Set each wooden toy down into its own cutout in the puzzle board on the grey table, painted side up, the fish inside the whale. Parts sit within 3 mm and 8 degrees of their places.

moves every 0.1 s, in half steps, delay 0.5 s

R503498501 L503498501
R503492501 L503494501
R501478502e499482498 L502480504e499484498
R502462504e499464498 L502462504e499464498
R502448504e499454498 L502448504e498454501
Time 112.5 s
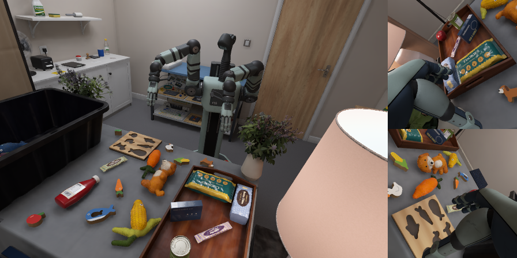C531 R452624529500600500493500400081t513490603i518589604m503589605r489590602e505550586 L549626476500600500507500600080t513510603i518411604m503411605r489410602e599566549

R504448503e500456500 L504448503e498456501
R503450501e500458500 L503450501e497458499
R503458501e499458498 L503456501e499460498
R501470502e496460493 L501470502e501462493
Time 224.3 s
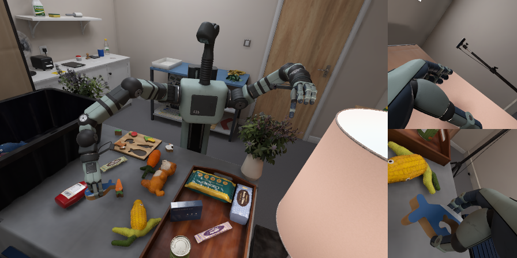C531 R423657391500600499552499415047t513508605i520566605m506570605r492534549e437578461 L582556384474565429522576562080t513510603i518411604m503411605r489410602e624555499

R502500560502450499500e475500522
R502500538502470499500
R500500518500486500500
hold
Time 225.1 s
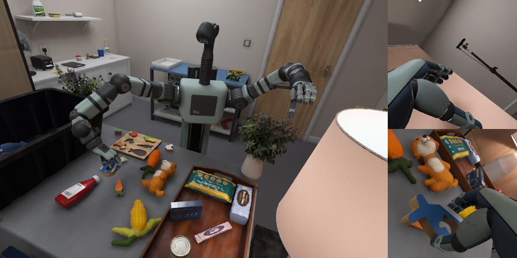C531 R423657420501600500598499481047t513508605i520566605m506570605r492535547e425579469 L581556384474565429522576562080t513510603i518411604m503411605r489410602e624555499

B497507500
B492518500
R506494503500500500500 B487532499
B482543499
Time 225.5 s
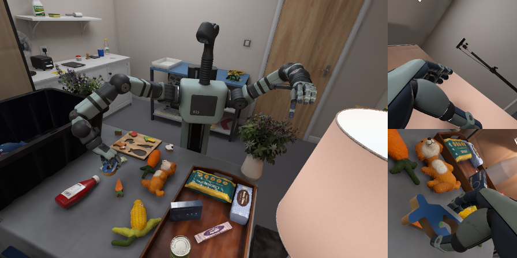C531 R423657420500600500599500484047t513508605i520566605m506570605r492535547e425579469 L581556384474565429522576562080t513510603i518411604m503411605r489410602e624555499

B478552499
B475557499
B475559499
B475557499
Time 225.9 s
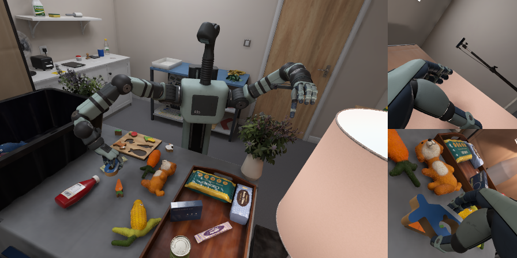C531 R426658422501600500599499483047t513509604i520566605m506570605r492536546e429579470 L584556385474566429522575562080t513510603i518411604m503411605r489410602e627555501

B477553499
B481545499
B485535499
B490523499
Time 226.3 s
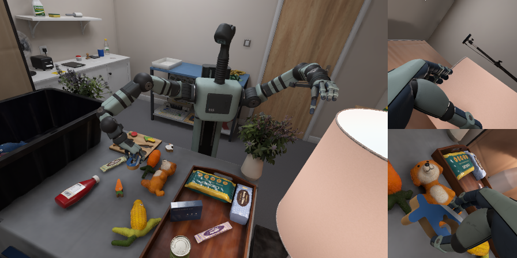C531 R449656433500600500599500483047t513509604i520566605m506570605r492536546e448579480 L607556397474565429522576562080t513510603i518411604m503411605r489410602e647556511

hold
hold
Rt502514499
hold
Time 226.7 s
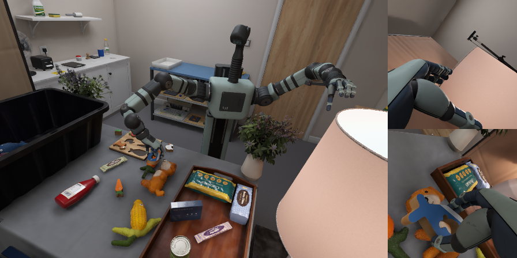C531 R469656444500600500599500483047t513509604i520566605m506570605r492536546e469579491 L628556407473565429522576561080t513510603i518411604m503411605r489410602e668555521

hold
hold
R505496504
hold
